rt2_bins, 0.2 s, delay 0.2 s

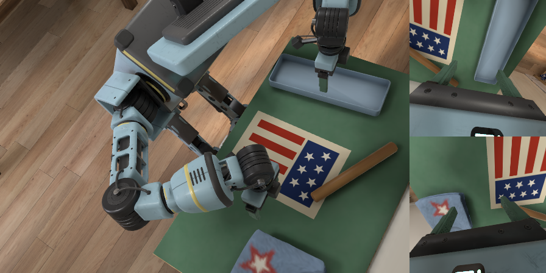R 517 -268 159, 0 0 -100, -12 99 0, 100. L 489 120 191, 0 0 -100, -17 99 0, 90. Base. Camera 801 -518 1206, -43 26 -86, 79 57 -23

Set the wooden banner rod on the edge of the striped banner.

0 149 163 120 128 129 161 53 138 132 117 128 129 174 106 128 128 128
